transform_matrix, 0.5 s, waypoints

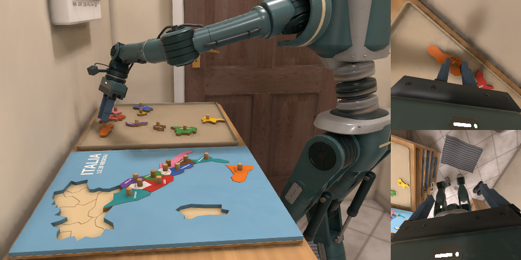R 332 -120 331, 0 0 -100, 0 -100 0, 110. L 460 608 50, 3 38 -93, 100 -8 0, 27. Base. Camera -607 1014 375, 77 -55 -32, -59 -81 0
right matrix: 1.000 0.000 0.000 0.332 0.000 -1.000 0.000 -0.120 0.000 0.000 -1.000 0.331; gripper: 0.110
left matrix: 0.075 0.997 0.032 0.460 0.923 -0.081 0.376 0.608 0.377 0.001 -0.926 0.050; gripper: 0.027
base: 0.000 0.000 0.000

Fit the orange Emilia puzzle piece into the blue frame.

right matrix: 1.000 0.000 0.000 0.331 0.000 -1.000 0.000 -0.120 0.000 0.000 -1.000 0.331
left matrix: 0.077 0.997 0.027 0.459 0.926 -0.081 0.370 0.609 0.371 -0.004 -0.929 0.032
